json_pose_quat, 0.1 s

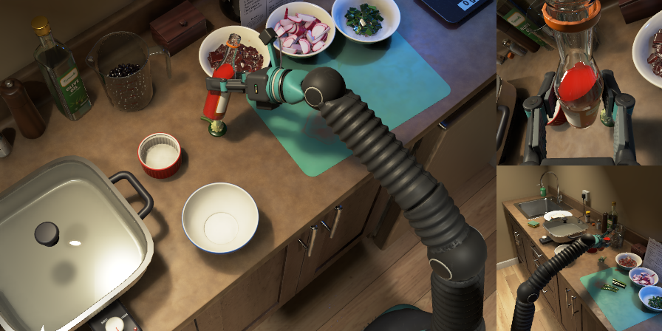R 726 128 1067, 81 38 -44, 12 -85 -51, 45. Camera 102 584 2181, 35 -30 -89, -64 -77 0
{"arm": {"position": [0.726, 0.128, 1.067], "rotation": [0.262, -0.846, 0.069, -0.459], "gripper": 0.045}}

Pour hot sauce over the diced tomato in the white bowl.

{"arm": {"position": [0.750, 0.131, 1.054], "rotation": [0.322, -0.835, 0.114, -0.432], "gripper": 0.035}}
